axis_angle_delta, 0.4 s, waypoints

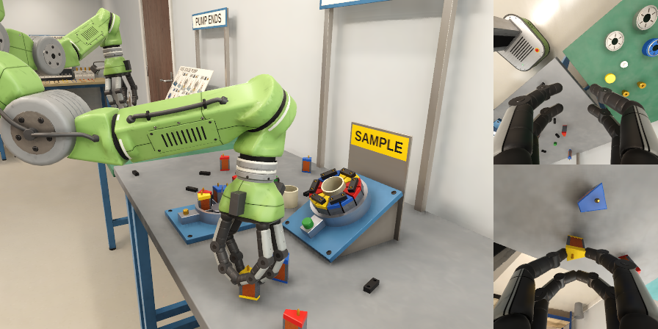R 371 -406 931, -18 -10 -98, 49 -87 0, 21, tips 18 -18 146, 18 19 146, -18 5 141, -18 -5 141. L 387 458 1080, 11 -9 -99, 64 77 0, 40, tips 18 28 147, 18 -28 147, -18 -28 146, -18 28 147. Base. Camera 143 -831 1263, 46 83 -31, 87 -48 -1

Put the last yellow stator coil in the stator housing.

right position: 0.6 2.8 3.7; rotation: -0.01 0.00 1.00 6.6; gripper: 0.7; thumb: 0.0 2.2 -0.9; index: 0.0 -3.2 -1.5; middle: 0.0 -1.6 -0.7; ring: 0.0 1.5 -0.7
left position: 0.0 0.0 0.0; gripper: 4.0; thumb: 0.0 0.0 0.0; index: 0.0 0.0 0.0; middle: 0.0 0.0 0.0; ring: 0.0 -0.1 0.0
base: 0.0 0.0 0.0
